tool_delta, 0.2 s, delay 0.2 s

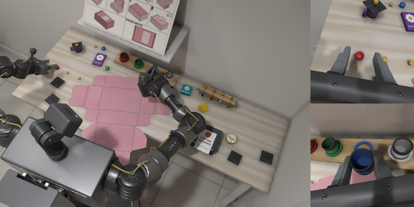R 17 1278 902, 13 58 81, 99 0 -16, 41. L -539 1289 964, 40 64 66, 85 0 -52, 46. Camera 2138, 2 87 49, 100 -3 0

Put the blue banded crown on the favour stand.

R502500504500500500494 L500500500
